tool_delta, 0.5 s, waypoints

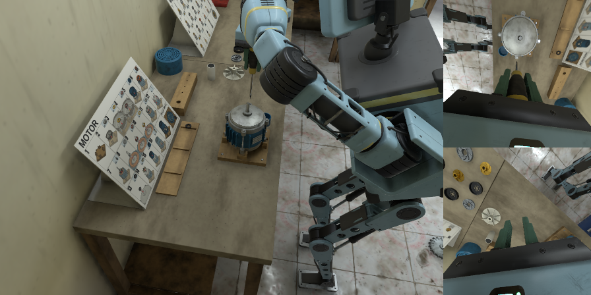R 198 695 1213, 0 100 0, 64 0 -77, 24. L 101 629 919, 0 100 -3, -96 1 28, 29. Base. Camera 927, 0 74 67, 100 -1 0

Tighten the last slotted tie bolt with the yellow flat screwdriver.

R500500500 L498499502505499373471 B500500500
